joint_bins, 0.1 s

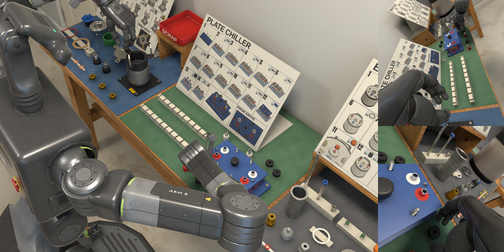R joints 99 56 -122 128 47 -93 137, 390 -303 32, 0 0 -100, 55 -84 0, 37, tips 15 21 124, 24 73 125, 6 73 125, -10 40 66, -21 39 60. L joints 93 73 -67 111 115 -77 -26, 402 265 264, 0 0 -100, -39 92 0, 14, tips 15 -32 124, 24 -61 126, 6 -61 125, -10 -40 66, -22 -40 59. Torso joints 252. Base. Camera -105 -747 1103, 41 53 -75, 79 -61 0

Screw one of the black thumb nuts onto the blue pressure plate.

126 128 128 127 126 129 128 100 128 128 128 128 128 128 128 128 128 128 128 128 128 128 128 128 128 128 128 128 128 128 37 128 128 128 128 128 128 128 128 128 128 128 128 128 128 128 128 128 128 128
